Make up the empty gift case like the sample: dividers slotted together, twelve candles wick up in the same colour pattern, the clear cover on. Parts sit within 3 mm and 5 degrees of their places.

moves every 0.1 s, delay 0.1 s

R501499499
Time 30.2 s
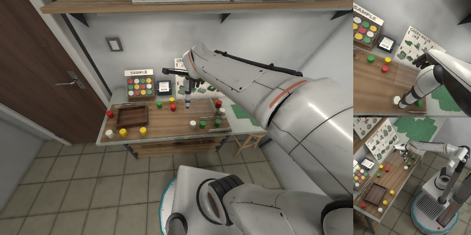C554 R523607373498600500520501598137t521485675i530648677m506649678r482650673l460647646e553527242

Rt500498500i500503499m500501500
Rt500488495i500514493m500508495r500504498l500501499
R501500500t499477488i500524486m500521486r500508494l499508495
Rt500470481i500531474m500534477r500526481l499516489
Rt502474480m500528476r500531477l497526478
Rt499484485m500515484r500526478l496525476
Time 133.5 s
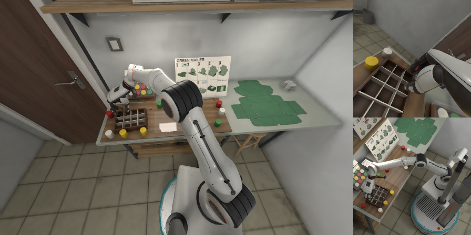C554 R415648379491600496402490482039t521527680i532612683m507563654r486557591l470556583e509559311

Rt500476495i493517495l501500501
Ri497505498
Rt500497499
hold
hold
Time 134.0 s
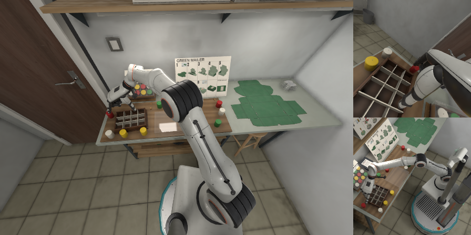C554 R415648379491600496402490482099t521484675i522646677m509562605r486557594l470556585e509559311

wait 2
R512486499500503500500
R524475499500506499500t500508502i500496501
R538476500500509499500t500514502i500491501
R548488501500511499500t500517501i500489500
R555495501500512499500t500512500i500493499
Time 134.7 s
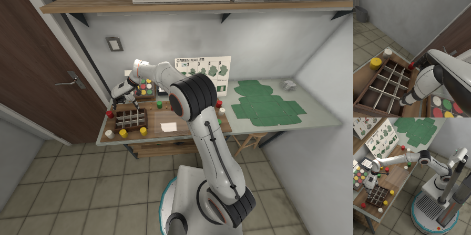C554 R427641379491600497401491492083t522495677i522635680m509562605r486557594l470556585e516551306

R556497500500513499500t500510500
R555499501500513498500t500511500i500494499
R554499503499513498500t500513500i500489500
R553499503499512498500t500510500i500489500
R554500501499512498500t500510500i500489500
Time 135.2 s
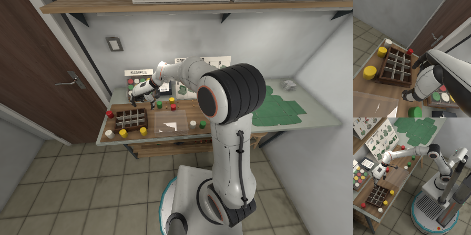C554 R456640380491600499402491517058t522513677i522624678m509562605r486557594l470556585e531538295

R554501500500512497500t500509500i500489500
R553501501500513497500t500509500i500489500
R554501501499513498500t500502500i500494500
R555501502499513498500t500502500i500496500m500500499r500500499l500500499
R556500503499513498500t500499500m499500500r500500501l501500500
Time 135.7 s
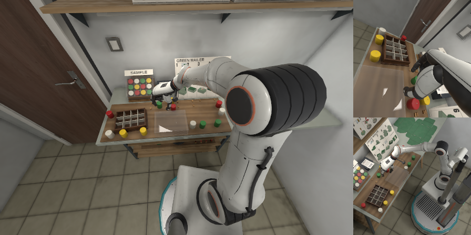C554 R484641381493600501409493540041t522524677i522609678m509562605r486557594l470556585e541532284

R557499503499513498500t500504500i500495500
R556498501499513497500t500502500i500498500r500500501
R554498500499512497500t500507499i500493499m501500498r500500498l500500498
R554498502499512498500t500501500i500499500m501500500r500500499l500499500
R555499504499513498500t500505499i500494499m500500499r500500499l500500499
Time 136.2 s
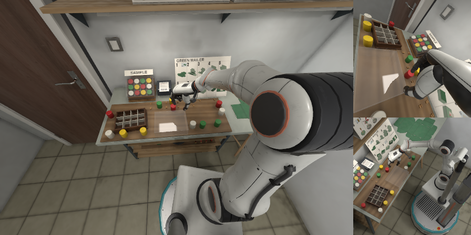C554 R514640382495600501421495561033t522528676i522604678m509562604r486557593l470556584e548529276

R556500504499513498500t499500500i499502500m500500502r500500501l500500501
R556501502499513498500
R556501502499513498500m500500501
R557500503499513498500t500499500
R557499503499513498500
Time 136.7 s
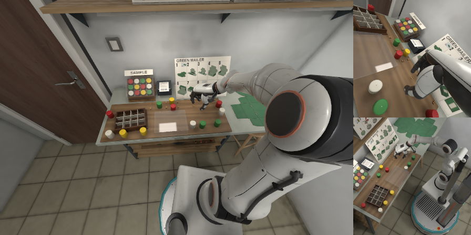C554 R544641383496600500438497579033t521529676i521605678m509562606r486557594l469556585e552528272

R555498502499513498500
R553498502499513498500
R553500503499513498500
R552503503499512498500
R550506503499512498500
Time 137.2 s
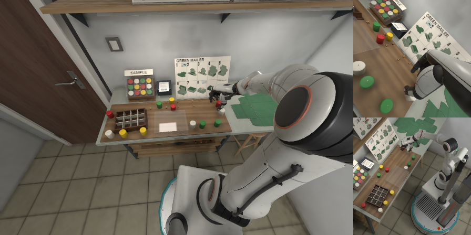C554 R572641384496600500459499591034t521529676i521605678m509562605r486557594l469556585e556528273

R538510501499509498500
R523513500499505498500
R511509500500503498500
R504504500
hold
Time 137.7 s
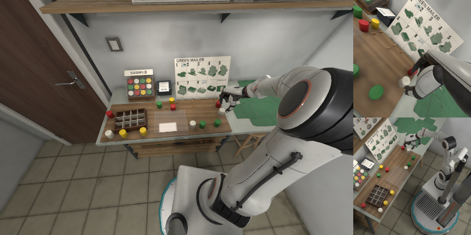C554 R587646385497600499471501596034t521528676i521605678m509562605r486557594l469556585e561530277

hold
hold
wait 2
R499500500
hold
R500500499
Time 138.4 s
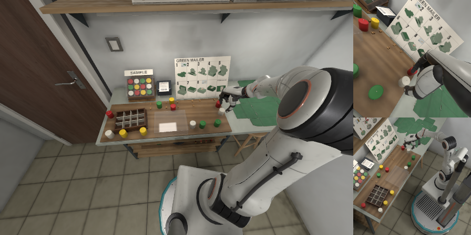C554 R587646385498600499471501596034t521528676i521605678m509562605r486557594l469556585e560530277

hold
hold
R500509499
R500519500
R499522500
R499517500
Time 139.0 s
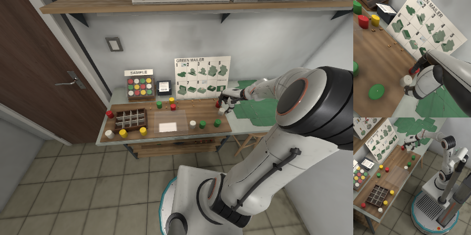C554 R587652385498600499471501596034t521528676i521605678m509562605r486557594l469556585e562531279

R500508499
R500502499
hold
Rt500502500i500498500
Rt500508500i500492500
Rt500511500i500489500
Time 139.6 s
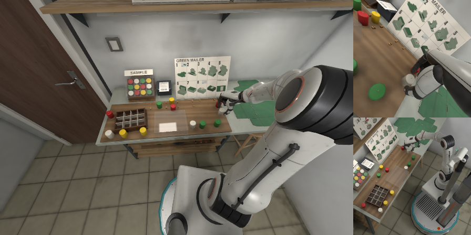C554 R587655385498600499471501596033t521529676i521605678m509562605r486557594l469556585e563532282

Rt500511500i500489500
Rt501500500i500499500
Rt501503499i501496499m500500498r500501498l501500498
Rt501508498i501491498m500499495r500500496l501501496
Rt501511497i501489497r500500496
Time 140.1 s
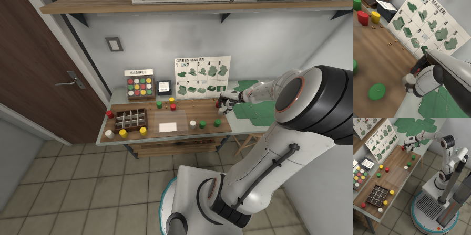C554 R587655385498600499471501596021t522537676i522596678m509562605r486557593l470556584e563532282

Rm500500495r500500496l501501496
Rt500511498i501489498m500500495r500500496l501501497
Ri501489498r500501496l501501497
Rm500500496r500501496l500501497
Rm500500496r500501496l500501497
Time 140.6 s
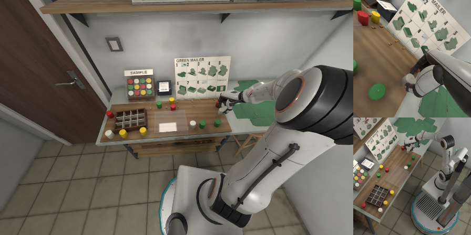C554 R587655385498600499471501596018t522538676i522594678m509561597r486557587l470557578e563532282

R500498499
R500488498m500501496r499501496l500501497
R499476497
R494463497
R486457496m500502498r500502498l500500498
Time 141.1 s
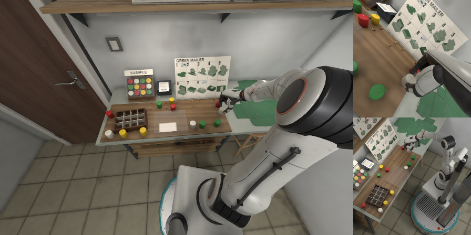C554 R587650385498600499471500596019t521538676i522594678m509562591r486559581l469559574e561530279

R473462495
R461471493
R453484491
R450493491
R449498490
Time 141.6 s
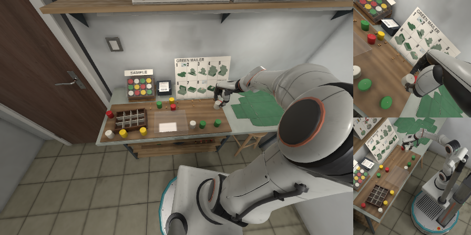C554 R571633382499600499471500596020t521538676i521594678m509564589r486560579l469559572e552527265

R450497490
R449497489
R449498489
R448499489
R448500489
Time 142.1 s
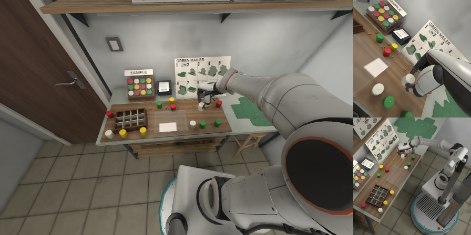C554 R543633377499600499471501596020t521538676i521594678m509564589r486560579l469559572e548526254

R449500491
R450500491
R449499491
R448498491
R448499491
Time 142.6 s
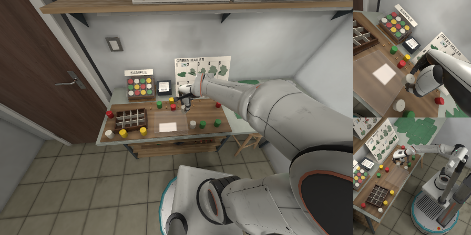C554 R515633373500600499471501596020t521538676i521594678m509564589r486560579l469559572e549526251

R448500491
R448500490
R447498489
R449499488
R450500489
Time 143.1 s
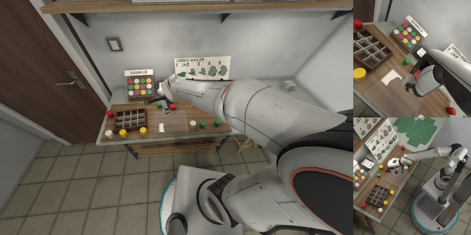C554 R486633368500600499471501596020t521538676i521594678m509564589r486560579l469559572e548526257

R450501489
R450501490
R450500490
R450499491
R450500491
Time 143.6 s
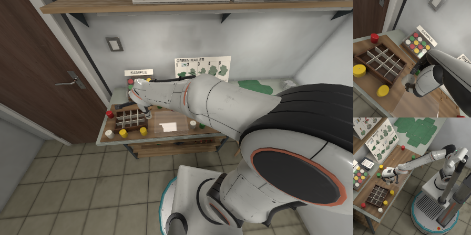C554 R459633363500600499471501596020t521538676i521594678m509564589r486560579l469559572e539527265

R453505491
R462513492
R474520494
R488519497
R497515500
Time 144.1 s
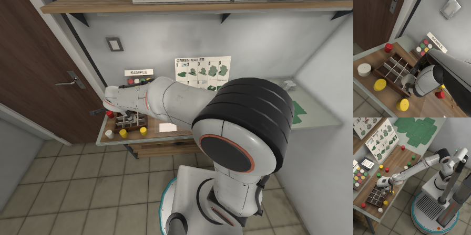C554 R436639359500600499471501596020t521538676i521594678m509564589r486560579l469559572e525531273

R501509501
R501504500
hold
hold
hold
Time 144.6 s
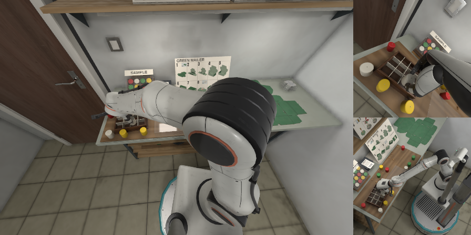C554 R435643359499600499471501596020t521538676i521594678m509564589r486560579l469559572e523532274

hold
hold
R502499500
hold
R502499500
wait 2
R501502500
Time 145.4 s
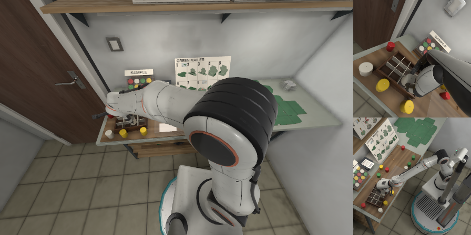C554 R435643359498600499471501596020t521538676i521594678m509564589r486560579l469559572e523532274

R501507501499500500500
R501513500
R501516499
R501515499
R500511500
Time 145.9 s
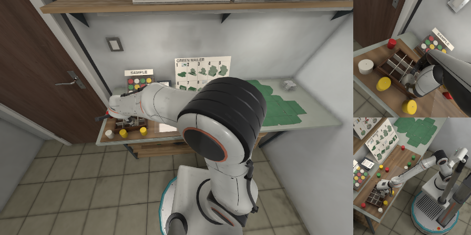C554 R435650359499600498471502596020t521538676i521594678m509564589r486560579l469559572e521533276

R501506500
hold
R501499500
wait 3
R501500499
Rt500508498i501492498r500501500
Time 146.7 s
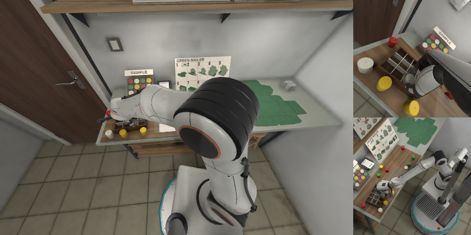C554 R435652359499600498471502596020t521538676i521594678m509564589r486560579l469559572e520534277

R501500499t500503499i500497499
Rt500499500i500501500r500499500
Rt500499500i500501500r500499500
Rt500498500i500502500
Rt500498500i500502500
Rt500497500i500503500
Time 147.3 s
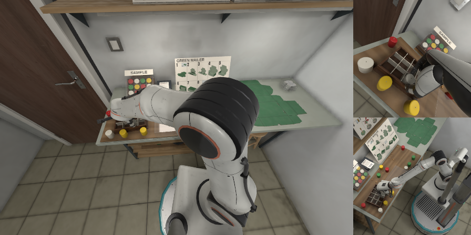C554 R435653359499600498471502596023t521536676i521596678m509564589r486560580l469559572e520534277

hold
Ri500502500m500498507r500499506l501497503
Rm500499508l501497508
Rm500499508r500498510l501498506
Rm500500509
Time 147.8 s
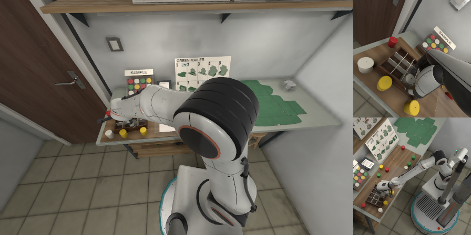C554 R435653359499600498471502596026t521534676i521600678m509562596r486559585l469556577e520534277

Rr500499507l500501504
Rm500499505r500500503l500501504
Rm499500503r500500503
R501498500l500500502
R501489499
